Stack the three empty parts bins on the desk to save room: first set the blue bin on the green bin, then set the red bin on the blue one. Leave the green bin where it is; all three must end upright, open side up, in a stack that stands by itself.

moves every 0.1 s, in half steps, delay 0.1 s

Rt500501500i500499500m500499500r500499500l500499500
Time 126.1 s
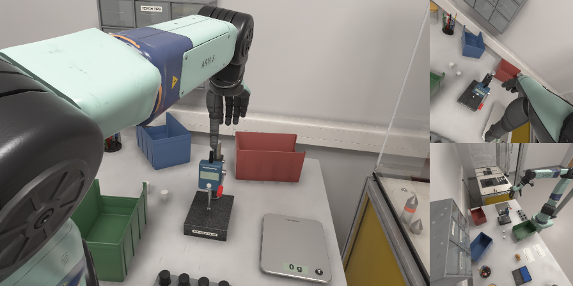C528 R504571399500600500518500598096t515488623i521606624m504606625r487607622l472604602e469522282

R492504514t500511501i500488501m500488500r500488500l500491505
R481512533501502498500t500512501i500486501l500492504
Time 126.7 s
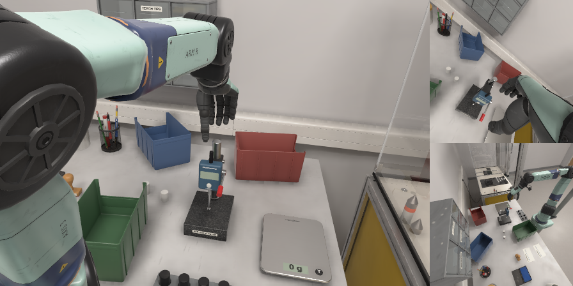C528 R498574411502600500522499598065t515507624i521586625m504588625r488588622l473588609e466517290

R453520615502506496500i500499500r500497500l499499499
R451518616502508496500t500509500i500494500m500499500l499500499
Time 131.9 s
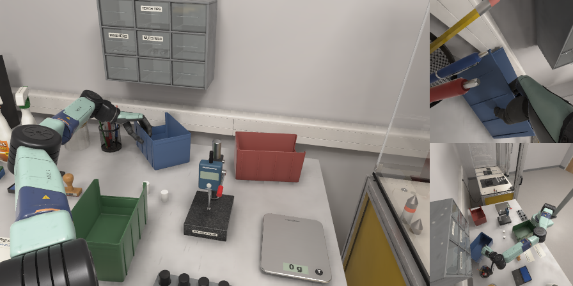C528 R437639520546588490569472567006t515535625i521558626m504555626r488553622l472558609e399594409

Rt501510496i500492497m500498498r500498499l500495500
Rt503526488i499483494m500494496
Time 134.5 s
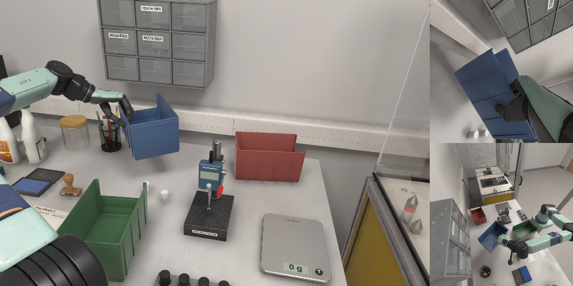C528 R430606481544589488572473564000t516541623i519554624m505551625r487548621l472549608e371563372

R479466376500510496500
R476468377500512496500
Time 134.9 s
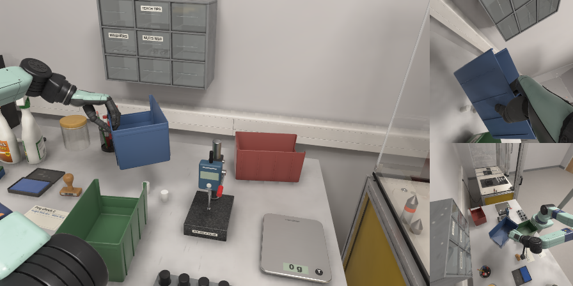C528 R427600457544589486575473560000t516541623i519554624m505551625r487548621l472549608e365558352

R477472375499516497500
R477472375499520497500t501537478r502494497l501500500e488502401
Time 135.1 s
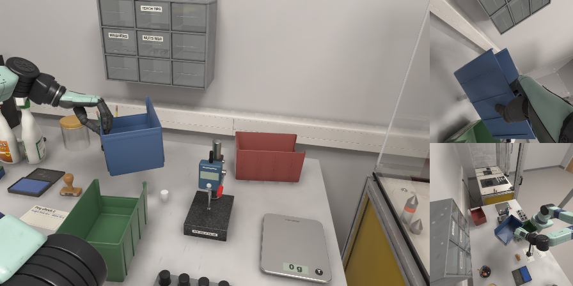C528 R425598446543589484578473557000t516541623i519554624m505551625r487548621l472549608e363555342

R477472375499522497500e490508407
R479474376499526497500
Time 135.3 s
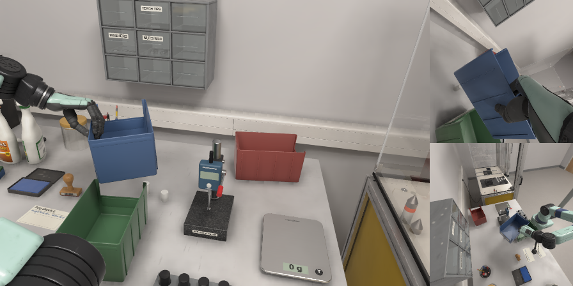C528 R423596434542589482581473553000t516541623i519554624m505551625r487548621l472549608e362554332

R480482378499530497500
R482502393499534497500
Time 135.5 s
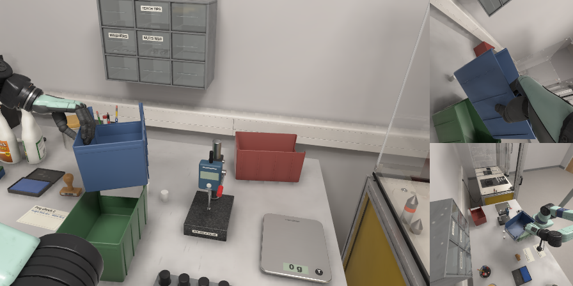C528 R421593423540589479584473547000t516541623i519554624m505551625r488548621l473549608e362555323

R485524411499532497500
R491542440499524497500
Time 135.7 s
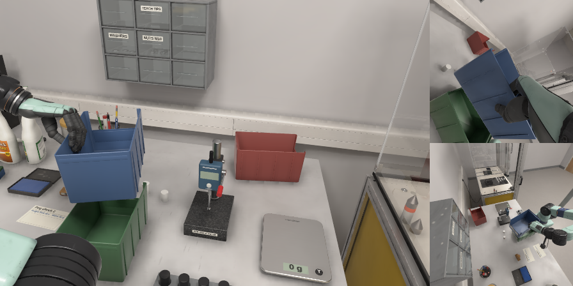C528 R419593412538589475589473538000t516541623i519554624m505551625r488548621l473549608e362556317

R494546463499514497500
R495532485
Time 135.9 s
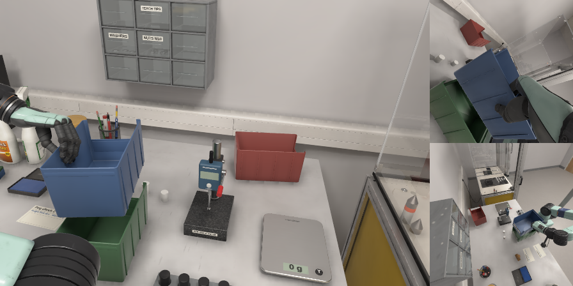C528 R418597405536589471591473530000t516541623i519554624m505551625r488548621l473549608e360559314

R498514495
hold
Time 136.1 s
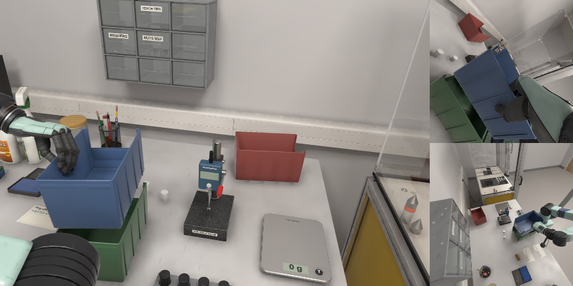C528 R418601403535589470592473528000t516541623i519554624m505551625r488548621l473549608e360561313

Rt500536478r501495497
hold
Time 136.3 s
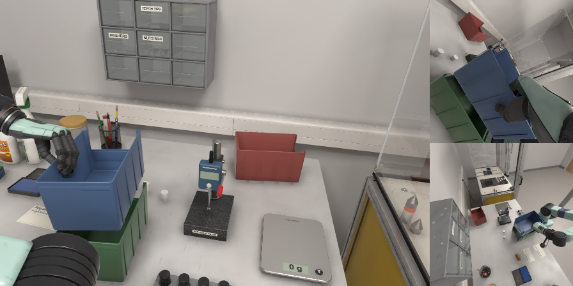C528 R418601403535589470592473528000t516541623i519554624m505551625r488548621l473549608e360561313

hold
R500502500
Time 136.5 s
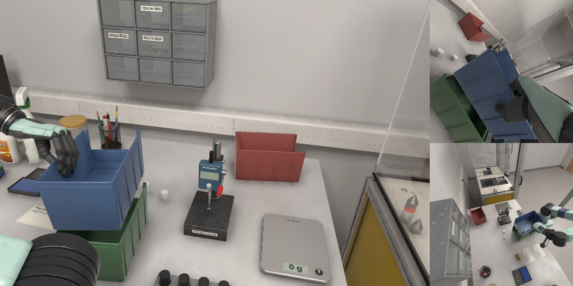C528 R418601403535589470592473528000t516541623i519554624m505551625r488548621l473549608e360561313

R500508500500498500500
R500512500499496502500
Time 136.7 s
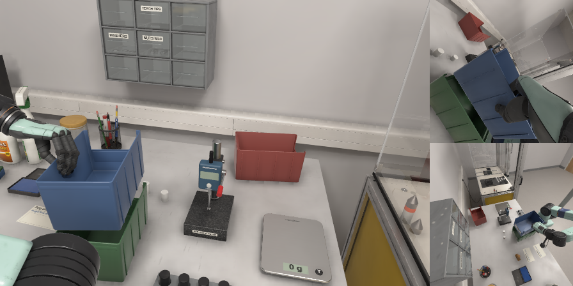C528 R418601403535589470592473528000t516541623i519554624m505551625r488548621l473549608e360561313

R501510498499496502500
R501510498499496502500
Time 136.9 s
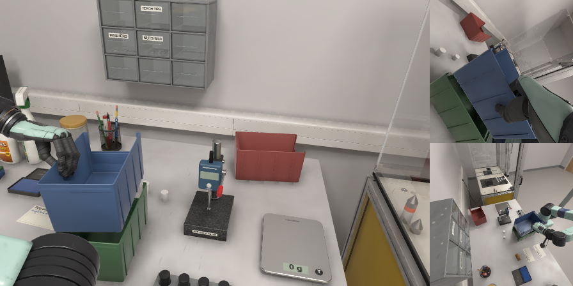C528 R418603403534589470592474529000t516541623i519554624m505551625r488548621l473549608e360561313

R501510498501496503500
R501512498501496503500
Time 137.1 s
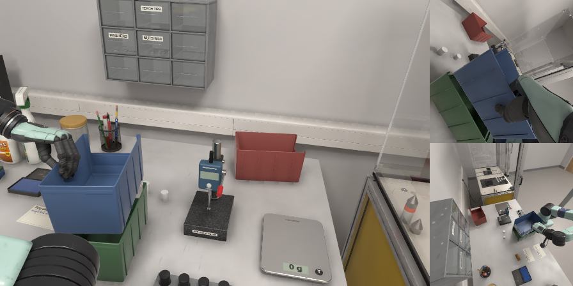C528 R418604403534589471592475531000t516541623i519554624m505551625r488548621l473549608e360561312

R501510498499496502500
R500510500500496500500t499536479i500480490r501495498
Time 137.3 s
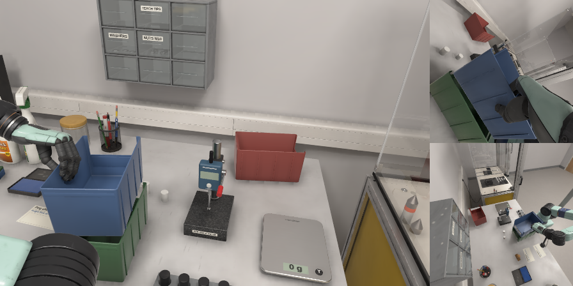C528 R418605403533590471592477532000t516541623i519554624m505551625r488548621l473549608e360560311

R500510500500498500500
R500510500
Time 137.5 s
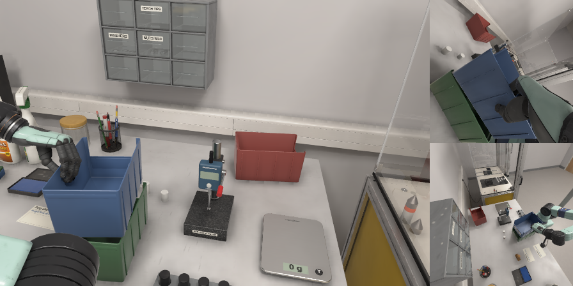C528 R418606403533590472592477533000t516541623i521554625m505551625r488549621l473549608e360560311

R500510500i498483492r501494497l501498499
R500510500
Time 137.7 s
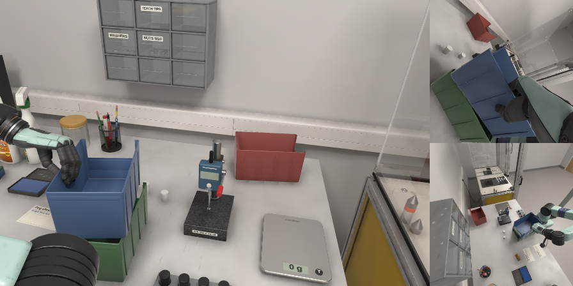C528 R418607402532590472592477533000t516541623i522554625m505551625r488549621l473550609e360560311

R500510500
R500498500i500480490
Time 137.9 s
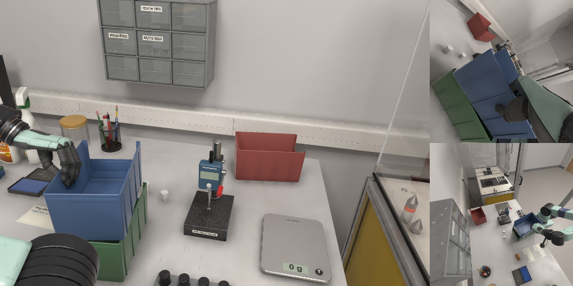C528 R418608402532590472592477533000t515541623i519554624m505551625r487549621l473549608e360561311

hold
hold
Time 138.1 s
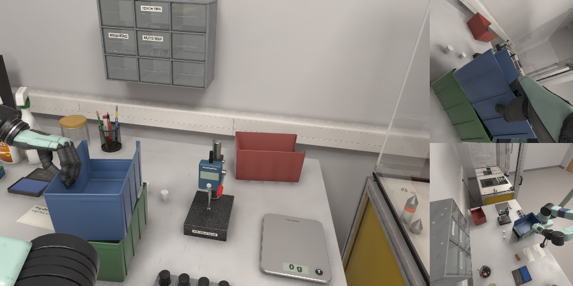C528 R418608402532590472592478533000t516541623i520554625m505551625r487548621l473549608e360561311

Rt499536479i499482491
hold
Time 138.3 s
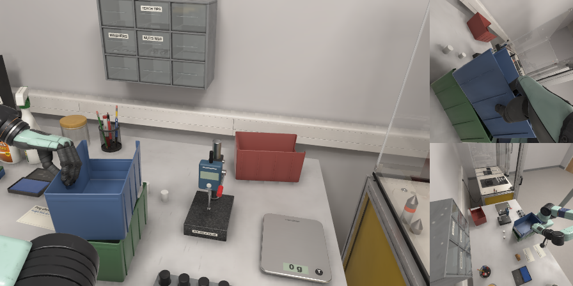C528 R418608402532590472592477533000t516541623i521554625m505551625r487549621l473549608e360560311

hold
Rt499529485i501482492m500490494r501495498
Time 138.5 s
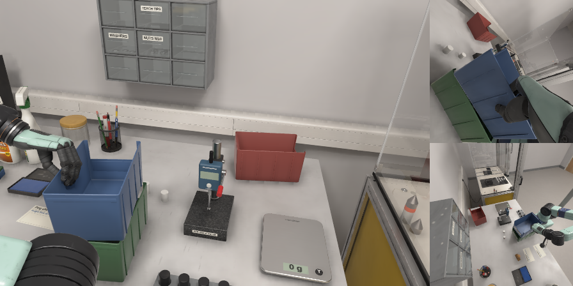C528 R418608402532590472592477533000t515541623i518554624m505551625r487548621l473549608e360560311

R500498500500500500500t499512495i501493497m500496498r500498499l501500500
R499496502t500499500i499501500m500501500r500501500l500501500
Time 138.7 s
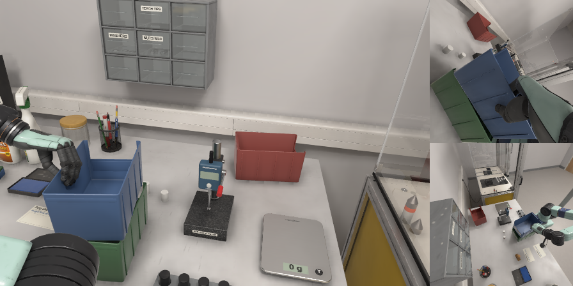C528 R418608402532590472592477533000t516541623i522554625m505551625r487548621l473549608e360561311

R500490500500498500500t499498500i497503500m500503500r500503500l500502500
R501470503498494499500t499496500i499505500m501505500r500505500l499504500
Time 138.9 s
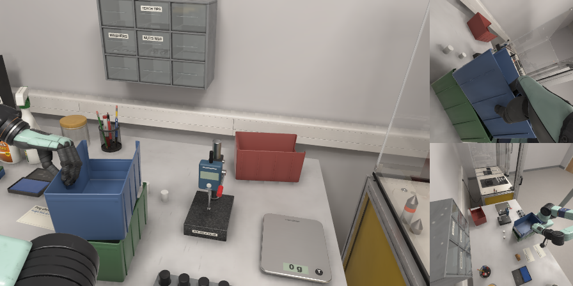C528 R418608403532590472592478533000t516539624i519555625m505552625r487549621l473550608e360560311

R503444503498490499500t499485500i500517500m501513500r500519501l499521501
R510416513495484502500t499470499i500527500m500523500r500529501l499527502
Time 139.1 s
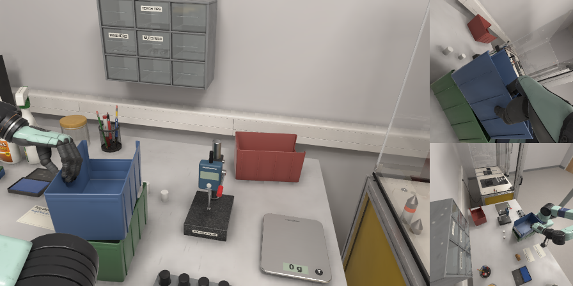C528 R418604403533590472591478535005t515536624i519558625m505555625r487553621l472553608e361559310

R517398522491478505500t500476500i501521500m499519500r500523500l499523501
R533396540485470509500t500487500m499512500r501512499l501516499
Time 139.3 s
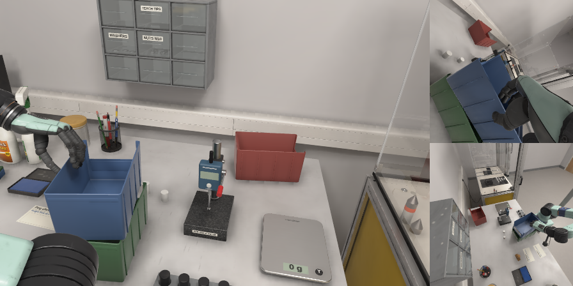C528 R419596404533590472589479540040t515518624i519576625m505570625r487573623l471573610e363556310

R547406553482466512500i502502500m499509500r501507499
R563426566479464515500
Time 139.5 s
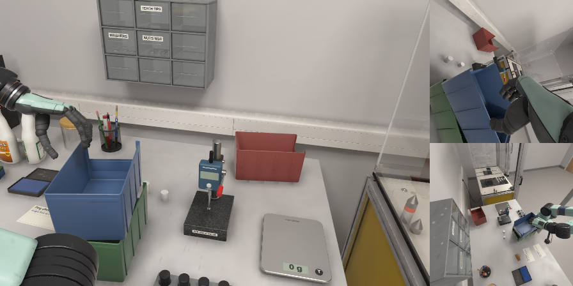C528 R422587408533590471585484549053t515511624i520582625m504577625r487579622l472582610e368548311

R571444574480464517500r500503500
R581464580481464520500
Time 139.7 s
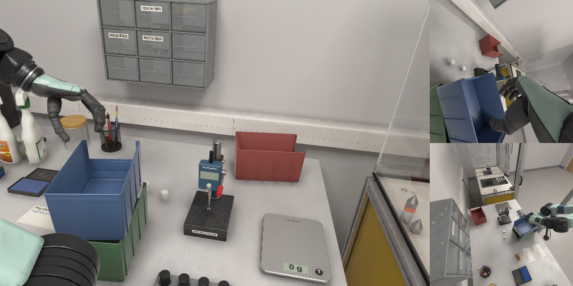C528 R428580414532589469580492560056t515511624i521582625m504582625r488583621l472584609e374539315

R586478584482464521500
R594492585485466520500
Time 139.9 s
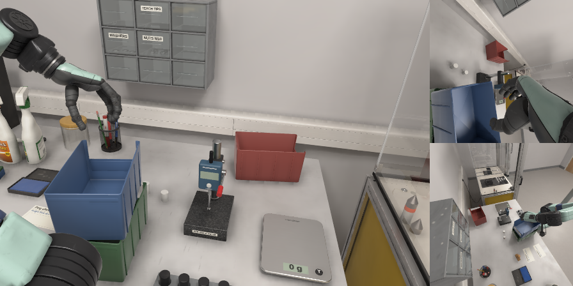C528 R435577421530589466573501569056t515511624i521582625m504582625r488583622l472584609e382531321

R599502585487466521500
R601510584491468520500i500501500
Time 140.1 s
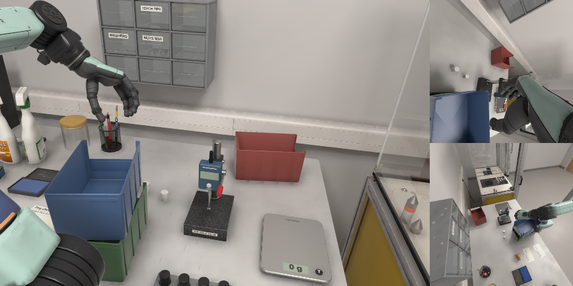C528 R444576429528589465565509576056t515511624i521582625m504582625r488583622l472584609e391524329

R602516582494468519500
R604522579499468517500
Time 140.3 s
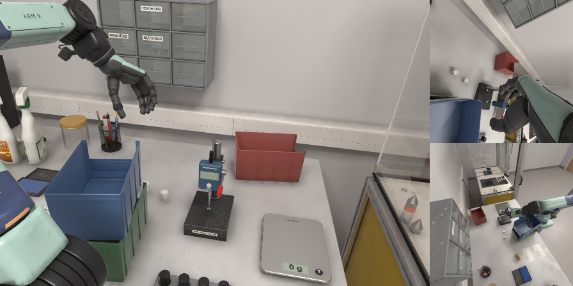C528 R453577437526590464556516581056t515511624i521582625m504582625r488583622l472584609e400519337

R605526575502470516500
R607530571505472515500e563498577
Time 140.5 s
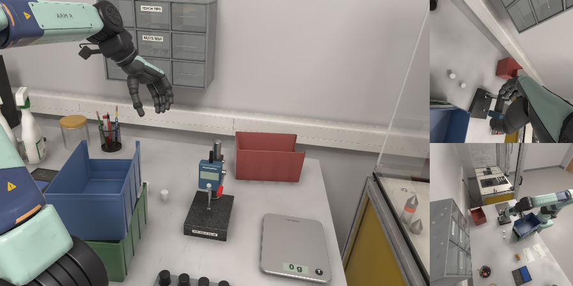C528 R463579444525591466546520586056t515511624i521582625m504582625r488583622l472584609e407517344

R607532569505472513500e560504580
R609536566509472510500
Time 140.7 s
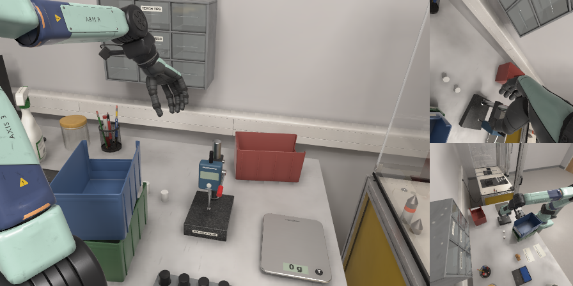C528 R472581450523592469538521590056t515511624i521583625m504582625r488583622l472584609e413516352

R610538564511472509500
R611540560515472506500
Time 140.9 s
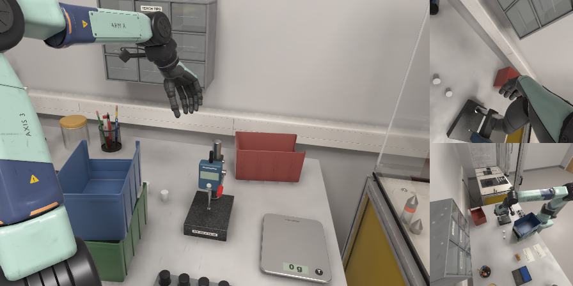C528 R482584457523594473529520594056t515511624i521583625m504582625r488583622l472584609e419517359

R612542558517474505500
R612542554518474503500
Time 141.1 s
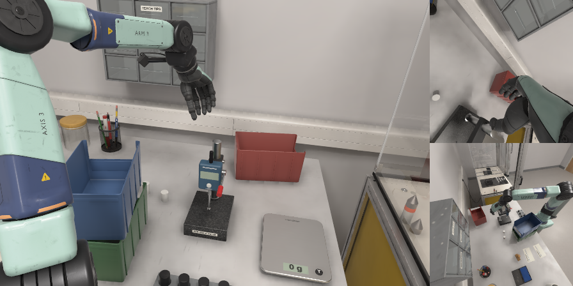C528 R492587462523595479520516597056t515511624i521583625m504582625r488583622l472584609e426518365

R611546551522474500500
R613548546522474499500e591518543
